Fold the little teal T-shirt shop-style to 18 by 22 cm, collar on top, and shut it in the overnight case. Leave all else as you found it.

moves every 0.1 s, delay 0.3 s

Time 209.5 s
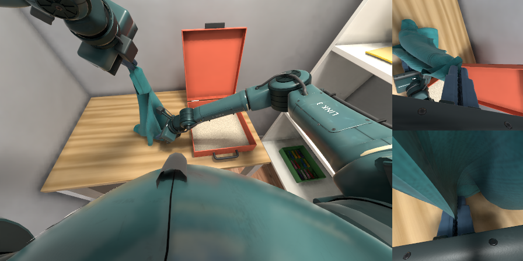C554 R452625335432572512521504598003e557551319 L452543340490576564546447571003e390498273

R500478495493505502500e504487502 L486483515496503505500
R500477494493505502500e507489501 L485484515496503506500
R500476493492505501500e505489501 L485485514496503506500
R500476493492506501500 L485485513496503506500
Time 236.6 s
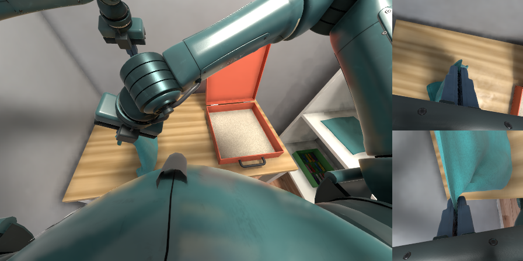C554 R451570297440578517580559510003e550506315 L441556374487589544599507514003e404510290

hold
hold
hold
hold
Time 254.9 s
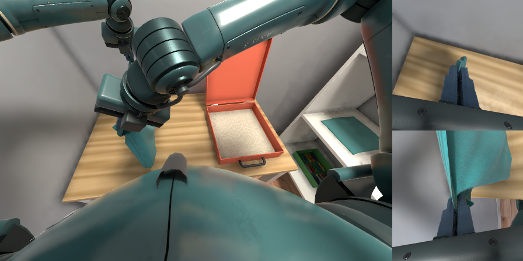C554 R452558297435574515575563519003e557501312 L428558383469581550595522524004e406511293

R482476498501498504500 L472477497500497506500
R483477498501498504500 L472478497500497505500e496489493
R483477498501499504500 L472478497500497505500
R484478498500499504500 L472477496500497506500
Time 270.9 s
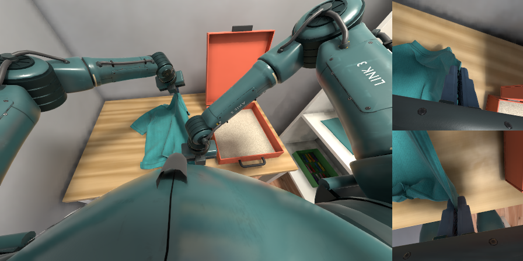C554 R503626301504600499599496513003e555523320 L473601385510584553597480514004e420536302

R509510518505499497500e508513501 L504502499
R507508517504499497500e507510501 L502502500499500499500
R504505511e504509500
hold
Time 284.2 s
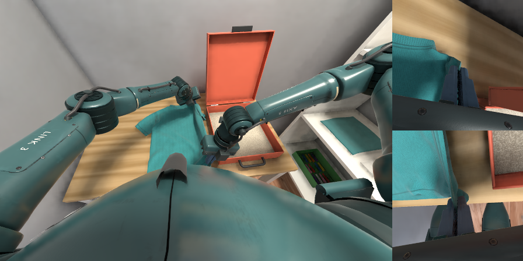C554 R509618300473596491595527513003e591533311 L493624389526581552592462513004e438556303

R491503499 L486507498499500499500
R490503499 L486506498
L491504499e493499500
R498500500e496498502 L497502500e498497501
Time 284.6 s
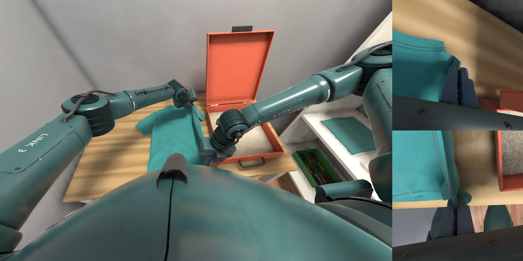C554 R506619299474596492595527513003e588535313 L488627388527581552591461513004e434557302

Re497495501
hold
hold
R500501499
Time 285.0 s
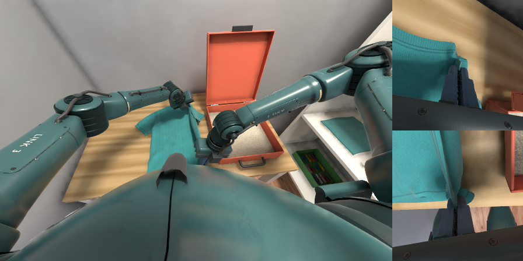C554 R504620299474596492595527513003e586534314 L486628388527581551591461513004e432556302

hold
hold
hold
R500500500
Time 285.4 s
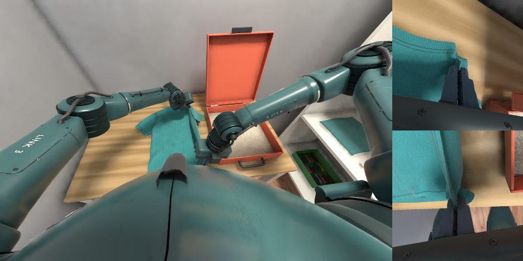C554 R504621299474596492595527513003e585535314 L486629388527581551591461513004e432557302

L499500501500500501500
R499500500 L497501500500500504500
R498500499 L495503500500500507500
R497501499 L495504500499500508500
R497501499 L494504500499500508500
R497500499 L493503500499500508500
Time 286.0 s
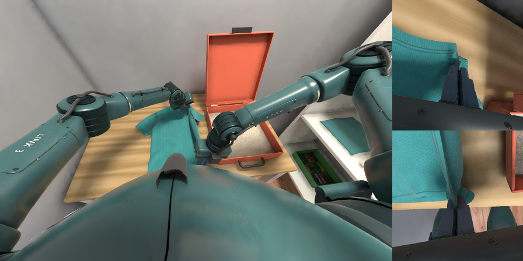C554 R504621299474596492595527513003e585535315 L485629388523583551593466513004e434557302

R497499499 L492503499499500509500
R497500500 L493503500499500509500
R497501500 L494503501499500508500
L496502501
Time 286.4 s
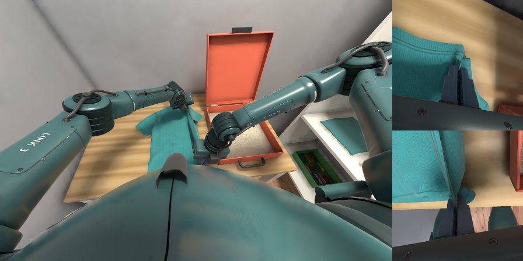C554 R503621299474596492595527513003e584535315 L482631388514586549596477513004e437556303

L498502500500500502500
L499501500
hold
hold
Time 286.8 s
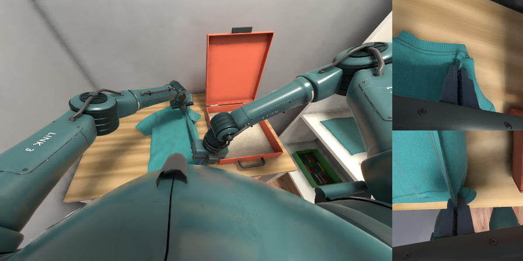C554 R502621299474596492595527513003e583536315 L481631388507587549598484513004e439556303

hold
hold
hold
L500500500500500500538
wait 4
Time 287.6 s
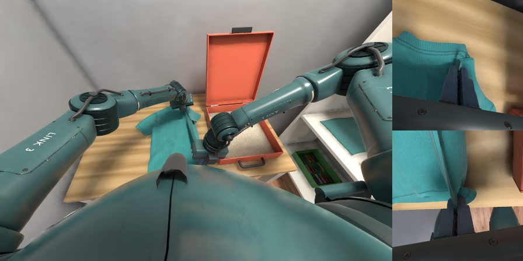C554 R502621299474596492595527513003e583536315 L481631388507587548598484513010e439556303

hold
hold
hold
hold
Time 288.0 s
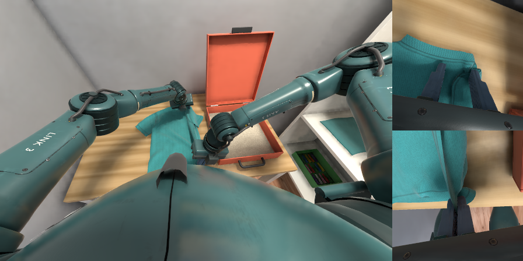C554 R502621299474596492595527513003e583536315 L481631388507587549598484513042e439556303

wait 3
L503492497500502502500
L506483495500504504500
L506478494500506504500
L505481493499506504500
L510489492499506504500
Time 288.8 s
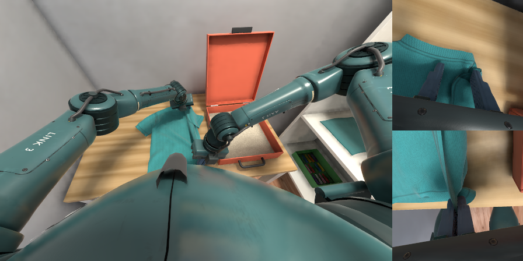C554 R502621299474596492595527513003e583536315 L482628387506587549599487510042e438553303

L517499490500506504500
L521505488500506504500
L521505488500505504500e513498500
L521505488500505504500e516498501
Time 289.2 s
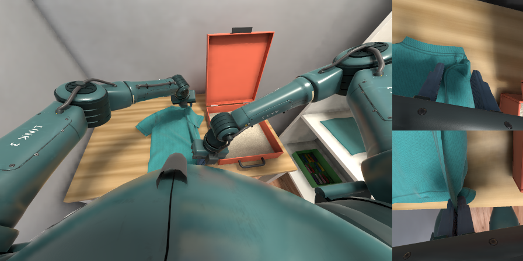C554 R502621299474596492595527513003e583536315 L485623384506588547600492503042e438550304

L521506488500505504500
L520506488499506504500
L518505490499505503500
L512503494500503502500
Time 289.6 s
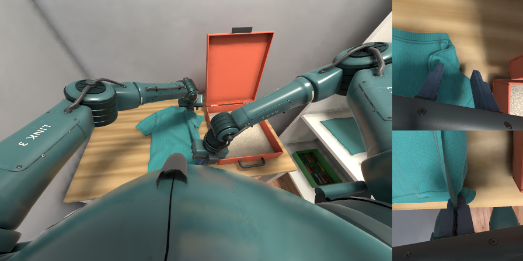C554 R502621299474596492595527513003e583536315 L495626378504588547600499494042e444549304

hold
L500500500
L500500500
L500501500500500500494
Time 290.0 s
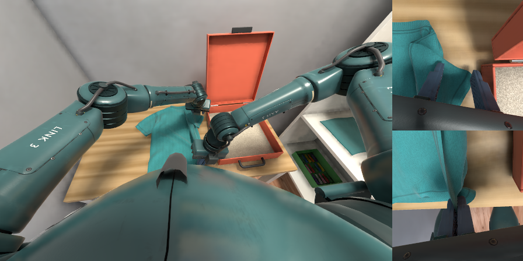C554 R502621299473596492595527513003e583536315 L500627376503588547599502490042e447550304

L501504499
L502508498
L502511497500500499500
L502511497
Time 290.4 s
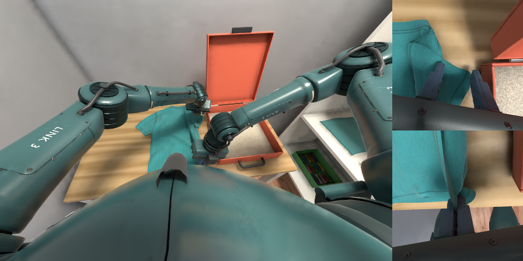C554 R502621299474596492595527513003e583536315 L500628375503588547599502489036e448551304

L501512497
L502510498
L501507499
hold
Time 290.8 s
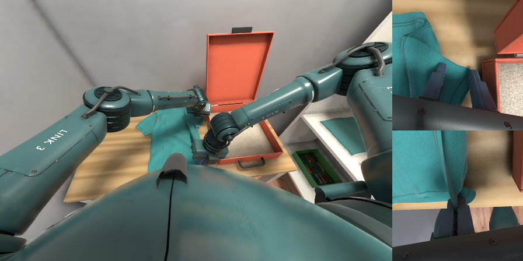C554 R502621299474596492595527513003e583536315 L501632374504588547599501490036e449553303

hold
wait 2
L498502500499500500490
L496502500
hold
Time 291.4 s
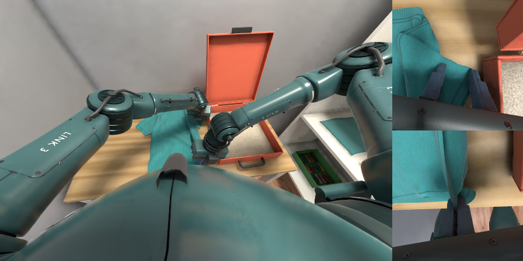C554 R502621299474596492595527513003e583536316 L501633374504588547599501489036e449554303

L498502500500500500497
hold
hold
hold
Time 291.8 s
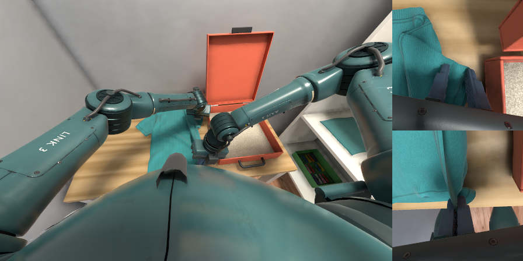C554 R502621299474596492595527513003e583536316 L500633374504588547599501489023e448554303

hold
L496502500500500500490
L494501501
L494501501
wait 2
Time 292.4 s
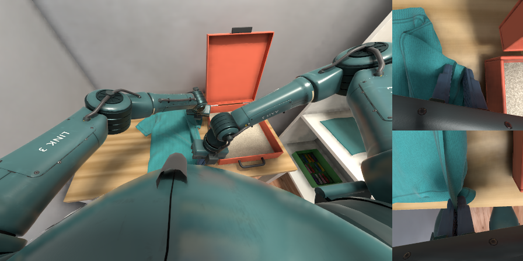C554 R502621299473596492595527513003e583536316 L500633374505588547599501489013e447554303

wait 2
L498501500499500500493
L496501500499500500493
L496501500500500500495
hold
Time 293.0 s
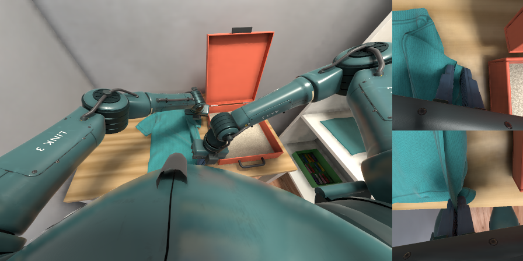C554 R502621299473596492595527513003e583536315 L499633375505588547599501489013e446554303

hold
hold
hold
hold
